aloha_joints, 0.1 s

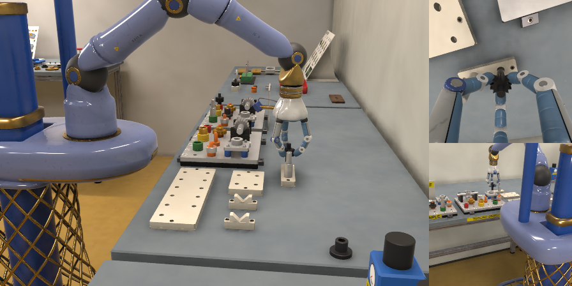R joints 18 49 31 81 -28 58 -25, 608 16 54, 0 0 -100, 71 71 0, 25, tips 0 -20 146, 18 11 146, -18 11 145. Torso joints 531. Base. Camera 578 -1182 446, -14 94 -30, 99 14 -1
[0.307, 0.862, 0.546, 1.409, -0.488, 1.007, -0.440, 0.18, 0.000, -0.020, 0.146, 0.018, 0.011, 0.146, -0.018, 0.011, 0.145, 0.531, 0.000, 0.000, 0.000]

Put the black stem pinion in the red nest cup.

[0.309, 0.852, 0.549, 1.409, -0.484, 1.016, -0.444, 0.07, 0.000, -0.003, 0.138, -0.002, -0.002, 0.134, 0.002, -0.001, 0.134, 0.532, 0.000, 0.000, 0.000]
